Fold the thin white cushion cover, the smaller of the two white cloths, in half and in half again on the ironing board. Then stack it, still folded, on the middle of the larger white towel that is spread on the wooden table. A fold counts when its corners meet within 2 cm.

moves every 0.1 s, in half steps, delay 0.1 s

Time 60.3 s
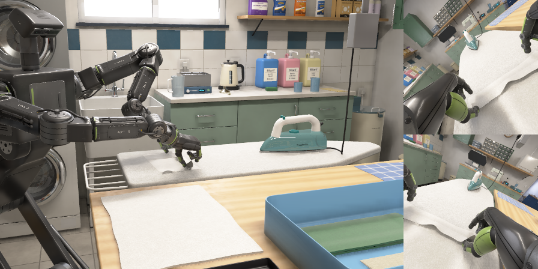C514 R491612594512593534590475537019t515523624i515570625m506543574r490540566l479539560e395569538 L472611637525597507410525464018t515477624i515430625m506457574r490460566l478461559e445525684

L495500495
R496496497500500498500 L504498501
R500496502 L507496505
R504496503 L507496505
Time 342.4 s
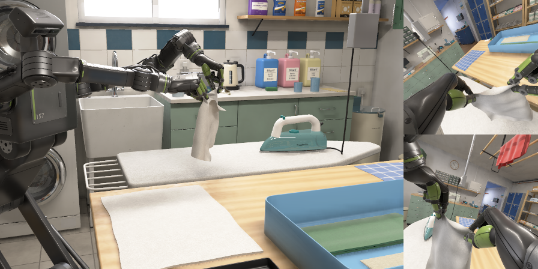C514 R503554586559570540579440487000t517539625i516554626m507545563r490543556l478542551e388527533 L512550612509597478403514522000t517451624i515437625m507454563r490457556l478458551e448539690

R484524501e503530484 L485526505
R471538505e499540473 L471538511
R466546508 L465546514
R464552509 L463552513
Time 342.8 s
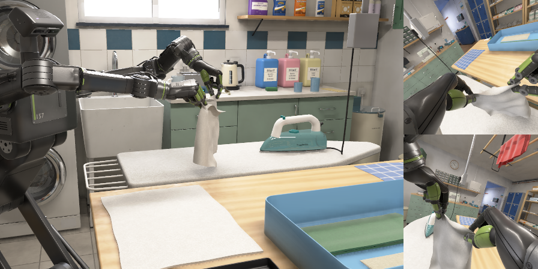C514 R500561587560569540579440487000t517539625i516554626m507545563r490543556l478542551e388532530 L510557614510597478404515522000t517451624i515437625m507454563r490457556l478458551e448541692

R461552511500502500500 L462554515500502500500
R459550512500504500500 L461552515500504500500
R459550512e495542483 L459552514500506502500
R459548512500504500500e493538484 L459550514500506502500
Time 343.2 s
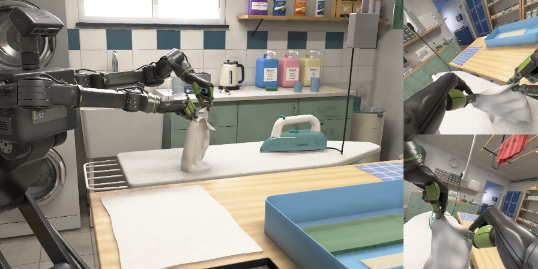C514 R492572590561569539578440485000t517539625i516554626m507545563r490543556l478542551e387543525 L502568617510597477404515524000t517451624i515437625m507454563r490457556l478458551e445547701

R457548512498504500500e496540489 L459550514500506500500
R457548512498504500500e494538489 L456550516500506500500
R459546512500504500500e497536493 L457548514500506500500
R457548514500504502500e497536495 L457550514500508502500e491514517
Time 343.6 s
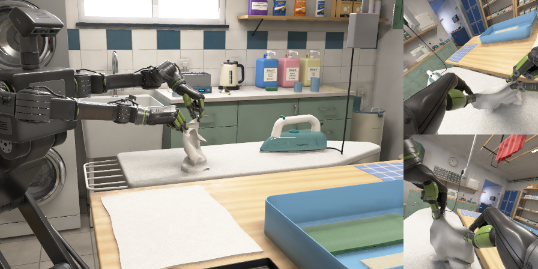C514 R484583593562569537578439484000t517539625i516554626m507545563r490543556l478542551e386551522 L493580620509597477405515528000t517451624i515437625m507454563r490457556l478458551e442552709

R457548514498504502500e495534495 L457550514500508502500
R457546514498504502500e498532500 L456548516500508500500
R461542513499504504500e500528502 L459544514500506500500
R474524507e500518502 L474528509500504502500
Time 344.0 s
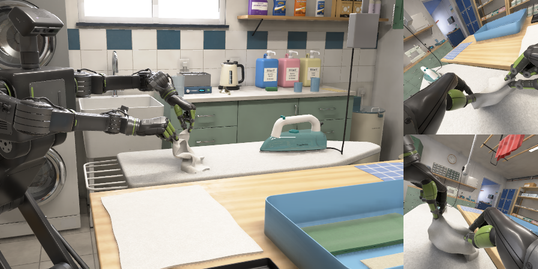C514 R475594596562571534578440482000t517539625i516554626m507545563r490543556l478542551e385559521 L485591623508597476407515533000t517451624i515437625m507454563r490457556l478458551e437555716

R489504502e502502502
hold
hold
hold
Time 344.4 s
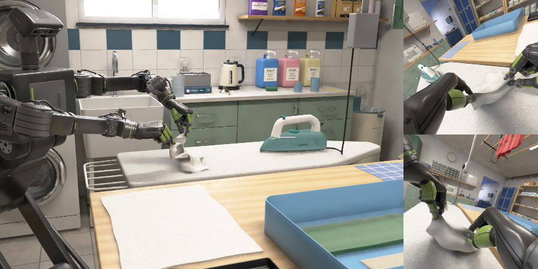C514 R473596597562571533579441481000t517539625i516554626m507545563r490543556l478542551e385561521 L483593623506597476407515534000t517451624i515437625m507454563r490457556l478458551e436556718

hold
R496498499
hold
hold
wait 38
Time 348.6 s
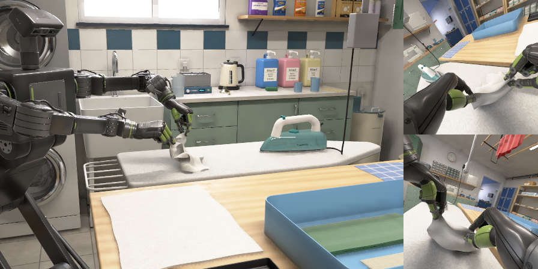C514 R473596597562571534579441481000t517539625i516554626m507545563r490543556l478542551e385560521 L483593623506597476407515534000t516451624i515437625m507454563r490457556l478458551e436556718

hold
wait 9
R494500501 L494500501
R480516506498502502500 L480516506500502500500
R463532511498506502500 L465536512498506500500
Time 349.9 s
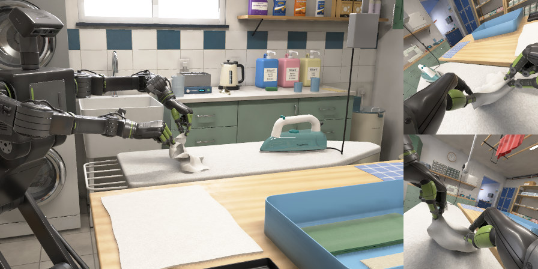C514 R473596597562571533579441481000t517539625i516554626m507545563r490543556l478542551e385561521 L483593624506597476407515534000t516451624i515437625m507454563r490457556l478458551e436556718

R455538514497506504500 L457542514498508500500
R454538516499506504500e502524509 L454538516498506500500
R454536516499506504500e504520511 L452536515500506502500
R452534515499506506500 L453536513500508502500
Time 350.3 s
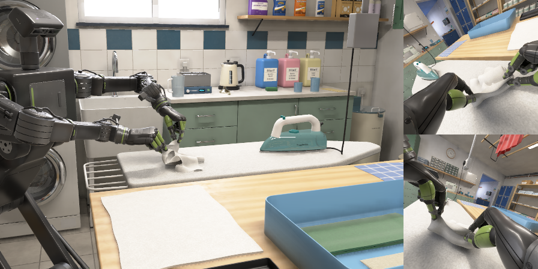C514 R465604600561573530579443479000t517539625i516554626m507545563r490543556l478542551e385566522 L475602626505597474409515538000t516451624i515437625m507454563r490457556l478458551e431559723

R455528514498508508500 L455530512502508502500
R459524512498508508500 L459526512501506504500
R465516512499506506500 L465518512501504504500
R472510507497506504500e508506512 L474512507502504502500
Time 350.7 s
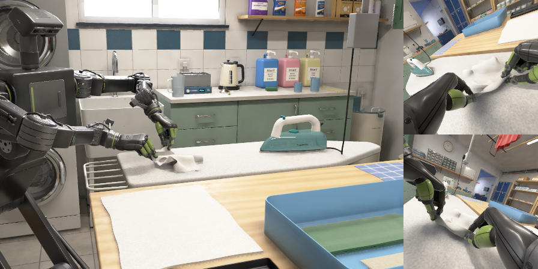C514 R456611603559576526581446475000t517539625i516554626m507545563r490543556l478542551e386571524 L466609629502597475411513543000t516451624i515437625m507454563r490457556l478458551e426559727

R485506503 L485506503
hold
hold
hold
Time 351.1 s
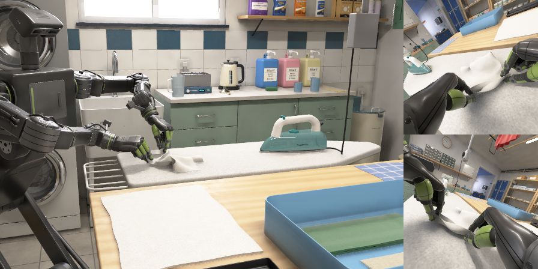C514 R452612604558578524581447473000t517539625i516554626m507545563r490543556l478542551e387572526 L462611631501597475411512544000t516451624i515437625m507454563r490457556l478458551e425560729

hold
hold
hold
R498500500
hold
hold
R498498498
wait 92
R491498504502500502500 L491498502499504504500
R482500507 L482498507501508506500
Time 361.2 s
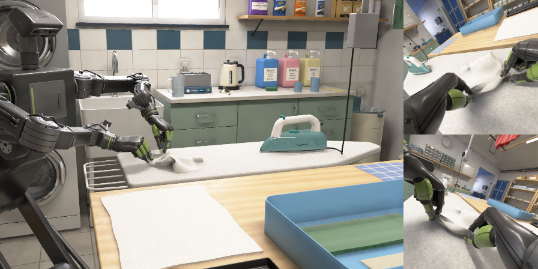C514 R452612604558578524581447473000t517539625i516554626m507545563r490543556l478542551e387572526 L462611631501597475411512545000t516451624i515437625m507454563r490457556l478458551e425559729

R473500513502500502500 L475498512500508508500
R466500516 L469498512500508510500
R464498516502500502500e505502507 L467498514502510511500
R464500516 L467498514502512511500
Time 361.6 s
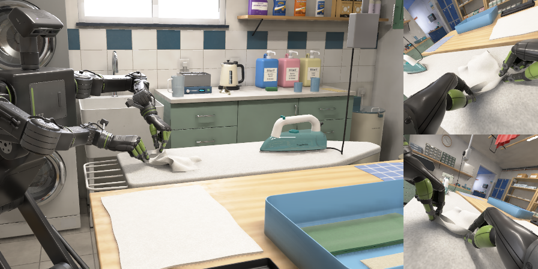C514 R448613606557578524582449473000t517539626i516554626m507545563r490543556l478542551e387574527 L457611633493597476413506549000t516451624i515437625m507454563r490457556l478458551e422558731

R466500516499500504500 L467498512500510510500
R469500514 L469500510500510510500
R476498510502500502500 L476500510502510511500
R480500506502500502500 L482498507502508509500
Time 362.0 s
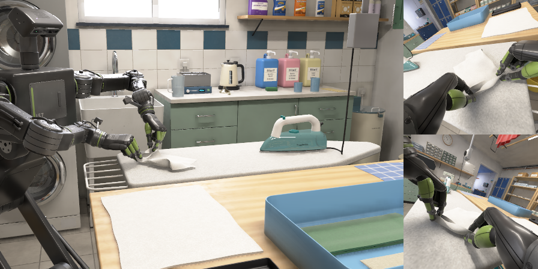C514 R441613610556579524583451473000t517539626i516554626m507545563r490543556l478542551e388575529 L451611636484596477417500556000t516451624i515437625m507454563r490457556l478458551e418557734

R489498504
L496498501500502502500
hold
hold
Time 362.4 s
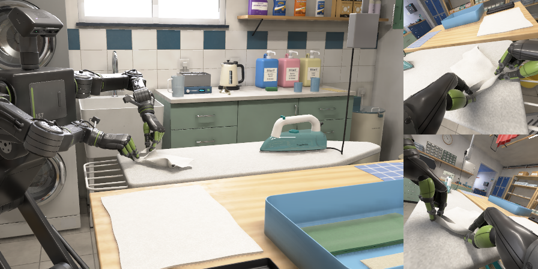C514 R439613611555580525583452472000t517539626i516554626m507545563r490543556l478542551e388576530 L448611637479595479420496559000t516451624i515437625m507454563r490457556l478458551e417556735

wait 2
L496496499t500489495i502512496m500501501r500500501
L494496499t499502499i501505498m500502503r500502503l500501501
L494494501t499517501i500498500m500502508r500502505l501501504
Lt499520501i500495501m500501509r500502508l501502505
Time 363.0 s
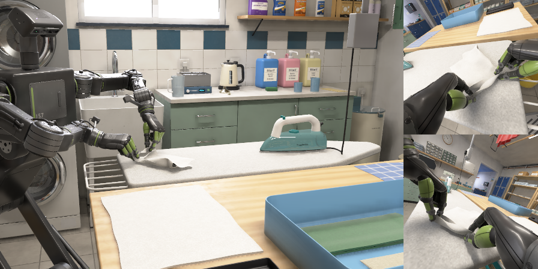C514 R439613611555580525583452472000t517539626i516554626m507545563r490543556l478542551e388576530 L448611637479595478420496560000t516452624i515438624m507455564r490458557l478458551e417556735

L496496501t499522500i499493502r500501507l500501504
L496496501t499512500m499500505
L494494501i500499500l500500502
Lr500500501
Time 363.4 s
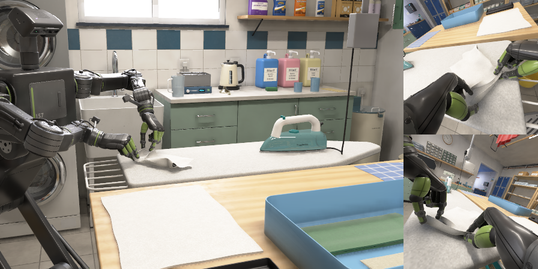C514 R439613611555580525583452472000t517539626i516554626m507545563r490543556l478542551e388576530 L447611637479595479420496560014t515474624i515432626m507457573r490460565l478460556e416556735

L496496501t500499500
L496492501l500500501
L495478503
L499464506500500498500t500494500i500505500l501501502
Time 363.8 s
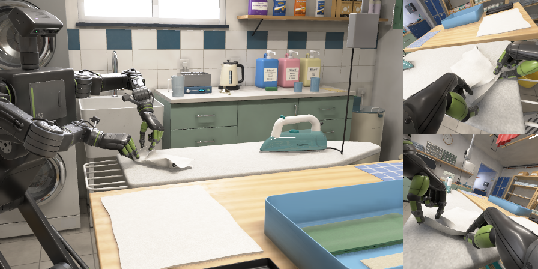C514 R439613611555580525583452472000t517539626i516554626m507545563r490543556l478542551e388576530 L447610638479595479420496560015t515474625i516432625m506457574r490460566l478460558e416556736

L511452496499498494500
L524448482498498491500t500494500
L542454463496498489500t500495500i500505500
L553466449496498487500t500496500i500505500
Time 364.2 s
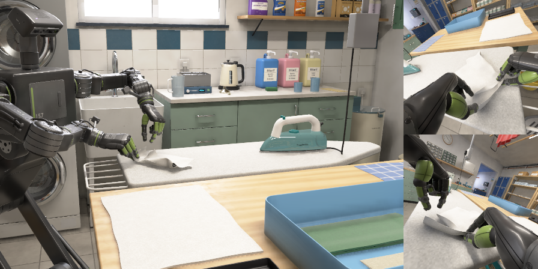C514 R439613611555580525583452472000t517539626i516554626m507545563r490543556l478542551e388576530 L450601637483596477419499559007t515469625i516436625m506457574r490460566l479461560e416555736

L558480440496496487500t500496499i500504499m500499499l500500499e560504454
L559488436494496487500t500499500i500501500m500499500l500500499e556506452
L557496436495496485500i500501500l499500500e553508449
L555502435495496485500l500500501
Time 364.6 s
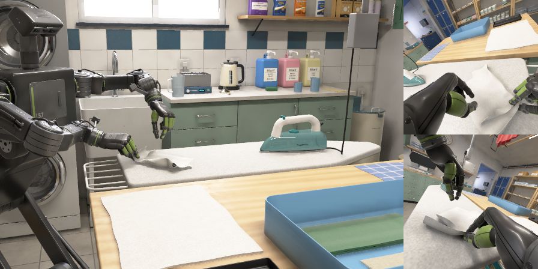C514 R439613611555580525583452472000t517539626i516554626m507545563r490543556l478542551e388576530 L463596625492596474418508557001t515464624i516441625m506456574r490460566l479461559e428556726

L553508435495496485500
L553516435495496485500l501500500
L549524438495496485500
L540530442495496485500
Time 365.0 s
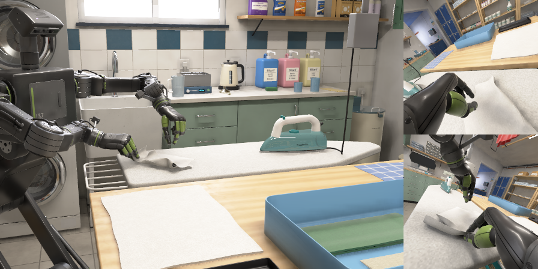C514 R439613611555580525583452472000t517539626i516554626m507545563r490543556l478542551e388576530 L476598611503596471418519554001t515465625i516442625m506456574r490460566l479461560e439560713

L527530456495498485500
L514526470496498487500
L503516486
L499506496
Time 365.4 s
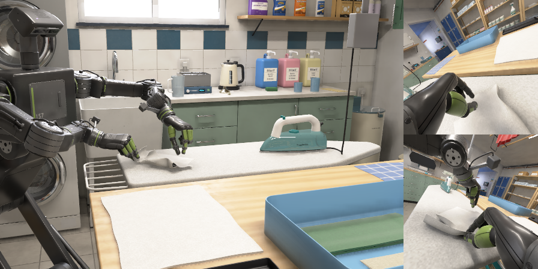C514 R439613611555580525583452472000t517539626i516554626m507545563r490543556l478542551e388576530 L483604601512594468419528552001t515465625i516442625m506456574r490460566l479461560e443565705

hold
hold
L499510496
L500520492e504504491
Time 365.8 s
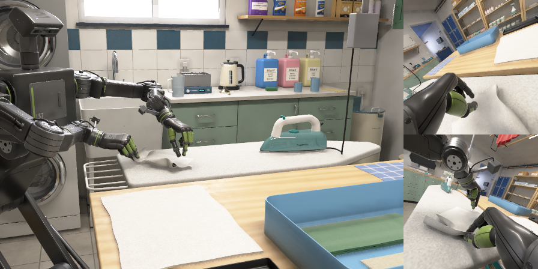C514 R439613611555580525583452472000t517539626i516554626m507545563r490543556l478542551e388576530 L483605600513594468419529552001t515465625i516442625m506456574r490460566l479461560e443566704

L500524492
L497518495
L496514499
L498510502
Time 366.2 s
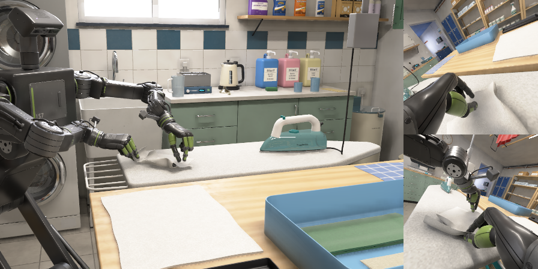C514 R439613611555580525583452472000t517539626i516554626m507545563r490543556l478542551e388576530 L484610599513594468419529552001t515465625i516442625m506456574r490460566l479461560e443568703

L498508500
L498506500
hold
hold
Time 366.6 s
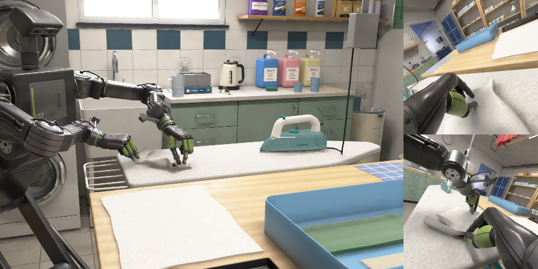C514 R439613611555580525583452472000t517539626i516554626m507545563r490543556l478542551e388576530 L484613599513594468419529552001t515465625i516442625m506456574r490460566l479461560e443569703

hold
L499500504500498500500
L498500508
L499500514500496498500
L501498518500494498500t499501500
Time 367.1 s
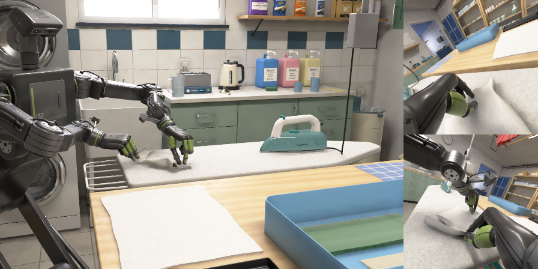C514 R439613611555580525583452472000t517539626i516554626m507545563r490543556l478542551e388576530 L484613600513594468419529551000t516464624i516442625m506456574r490460566l479461560e443569704

L500498520500494500500
L500498520500494500500t498502500
L500498520500494500500
L500498520500496500500
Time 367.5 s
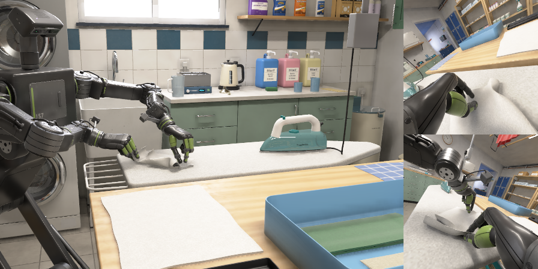C514 R439613611555580525583452472000t517539626i516554626m507545563r490543556l478542551e388576530 L484613605515594468417530547000t516464624i516442625m506456574r490460566l479461560e441569707

L498498520500496500500
L498498520500494500500
L498498520500494500500t499502500
L498498520500494500500
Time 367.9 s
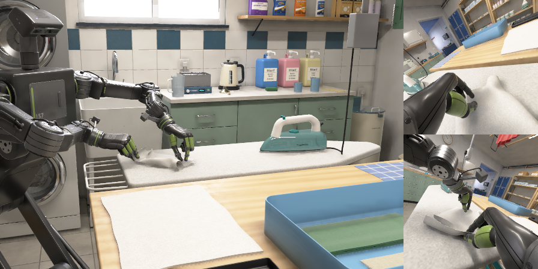C514 R439613611555580525583452472000t517539626i516554626m507545563r490543556l478542551e388576530 L485613609516594469415529544001t515464624i516442625m506456574r490460566l479461560e439568710

L496498520
L496498520500496500500
L497498516500496500500t499501501
L496498511500496500500
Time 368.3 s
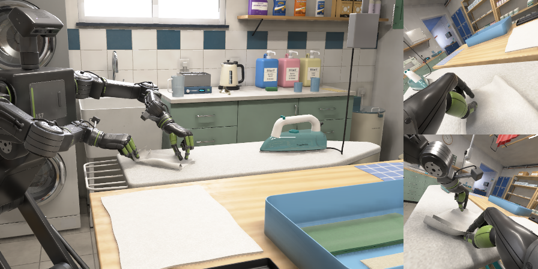C514 R439613611555580525583452472000t517539626i516554626m507545563r490543556l478542551e388576530 L485613614517594469414529541001t515465624i516442625m506456574r490460566l479461560e437568713

L497498506
hold
hold
hold
L497498504
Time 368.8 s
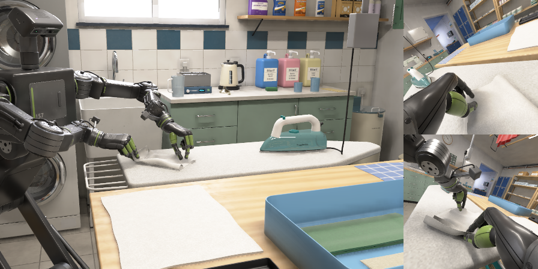C514 R439613611555580525583452472000t517539626i516554626m507545563r490543556l478542551e388576530 L485613615518594469413529539001t515465625i516442625m506456574r490460566l479461560e437568714

L498498508
L498500510
L498500510
L498498510
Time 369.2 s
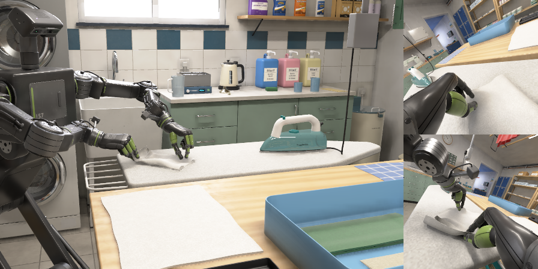C514 R439613611555580525583452472000t517539626i516554626m507545563r490543556l478542551e388576530 L485613617518594469413529539000t515464624i516442625m506456574r490460566l479461560e436567715

L498498510t499503500
L499492506
L496482501
L489466504502508502500
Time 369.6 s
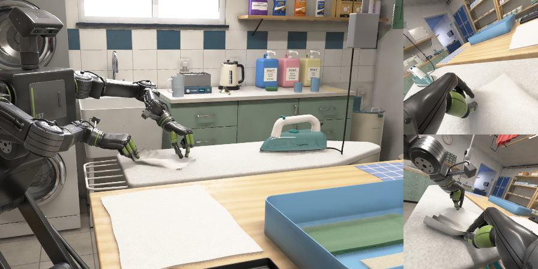C514 R439613611555580525583452472000t517539626i516554626m507545563r490543556l478542551e388576530 L485612619518594470413529539002t515466624i516442625m506456574r490460566l479461560e435567717

L480456510500516508500t501499500
L461454515500520512500t501498500
L446462518500522512500
L439474519500524512500t500499500
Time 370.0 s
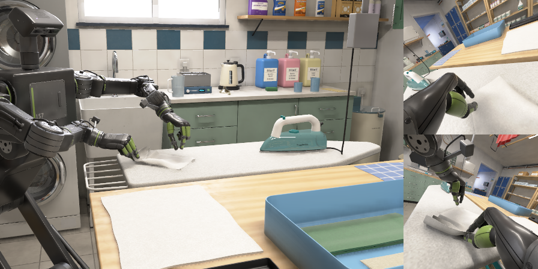C514 R439613611555580525583452472000t517539626i516554626m507545563r490543556l478542551e388576530 L478604621508595468416524549002t515466624i516442625m506456574r490460566l479461560e432562721

L439486519499522514500
L450496515500522512500
L466502510500520510500
L481502504
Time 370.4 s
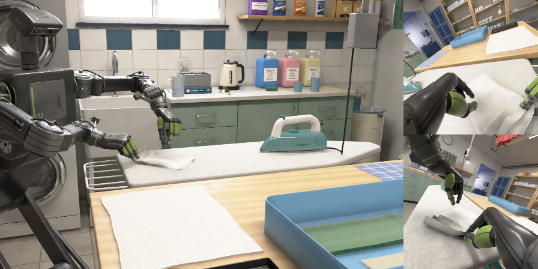C514 R439613611555580525583452472000t517539626i516554626m507545563r490543556l478542551e388576530 L467602625495595468424517563001t515465624i516442625m506456574r490460566l479461560e426559728

hold
L496498499500500502500
hold
hold
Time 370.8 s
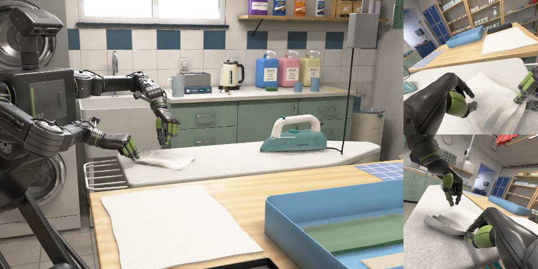C514 R439613611555580525583452472000t517539626i516554626m507545563r490543556l478542551e388576530 L465602626491594468425515565001t515465624i516442625m506456574r490460566l479461560e425558729

L491496504502500500500t500506500i499494500
L482496509504498503500t500517500i499482500
L473496513503496505500t500517500
L466496516503496505500
